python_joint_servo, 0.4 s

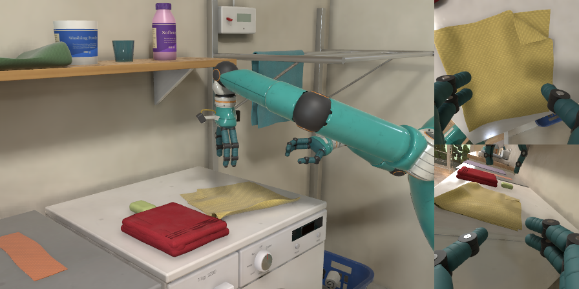R joints 78 31 -38 112 61 -40 69, 497 170 935, 23 96 -17, 93 -16 33, 45, tips 0 -32 145, 12 30 146, -12 30 146. L joints -35 127 76 67 -71 100 -21, 527 476 985, 3 -1 -100, 87 -49 3, 84, tips 0 51 146, 12 -50 147, -12 -50 147. Torso joints 333. Camera -362 1394 1317, 69 -69 -23, -71 -71 0
right.servo_j([1.365, 0.533, -0.661, 1.947, 1.065, -0.701, 1.207])
right.gripper.move(0.045)
right.move_thumb(0.000, -0.032, 0.145)
right.move_index(0.012, 0.030, 0.146)
right.move_middle(-0.012, 0.030, 0.146)
left.servo_j([-0.603, 2.219, 1.335, 1.162, -1.240, 1.743, -0.373])
left.gripper.move(0.084)
left.move_thumb(0.000, 0.051, 0.146)
left.move_index(0.012, -0.050, 0.147)
left.move_middle(-0.012, -0.050, 0.147)
torso.move(0.333)

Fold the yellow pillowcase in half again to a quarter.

right.servo_j([1.367, 0.532, -0.662, 1.945, 1.067, -0.700, 1.206])
right.move_index(0.012, 0.031, 0.146)
right.move_middle(-0.012, 0.031, 0.146)
left.servo_j([-0.617, 2.237, 1.312, 1.136, -1.225, 1.720, -0.263])
left.gripper.move(0.058)
left.move_thumb(0.000, 0.037, 0.146)
left.move_index(0.012, -0.038, 0.147)
left.move_middle(-0.012, -0.038, 0.147)
